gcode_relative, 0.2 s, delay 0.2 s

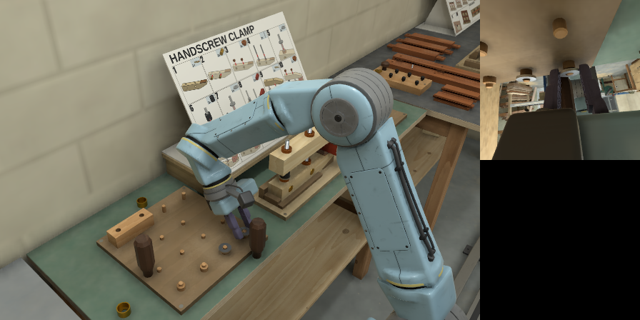R 440 37 33, -51 0 -86, 0 -100 0, 25. Base. Camera 16 533 665, 53 -63 -57, -76 -65 0

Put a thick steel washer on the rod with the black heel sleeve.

G91 G1 X6.5 Y-27.9 Z32.0 A0.0 B-0.2 C10.1 S0.0
